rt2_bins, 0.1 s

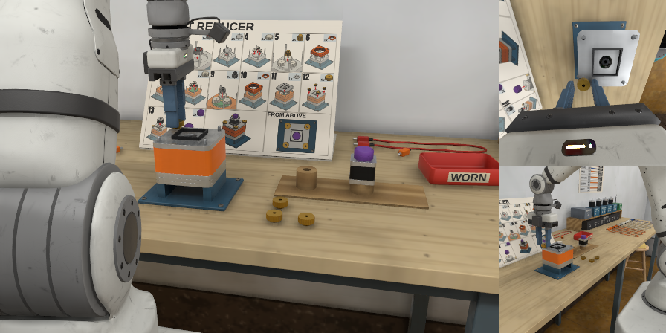R 540 88 121, 0 0 -100, -100 -8 0, 32. Base. Camera -222 -220 334, 91 21 -35, 22 -97 -1

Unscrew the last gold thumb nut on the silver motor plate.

0 128 128 128 128 128 88 181 128 128 128
